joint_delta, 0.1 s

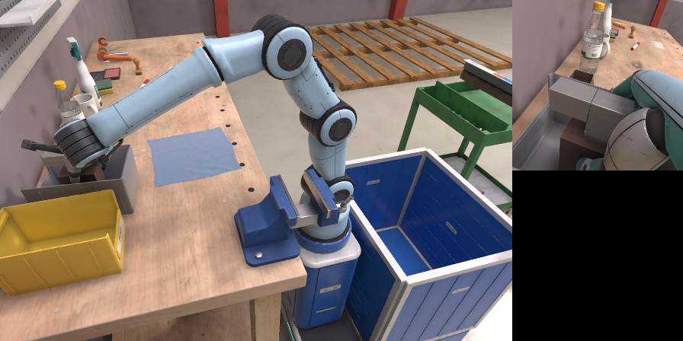R joints -9 7 18 87 126 -68 -47, 926 -70 98, 39 -16 -91, -11 -99 12, 45, tips 18 23 148, 24 86 149, 4 86 149, -15 85 144, -33 85 130. Camera 636 685 639, -18 -75 -63, -97 25 -2

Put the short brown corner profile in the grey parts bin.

R500501500500500500500502t500499500i500501500m500500500r500500499l500501500
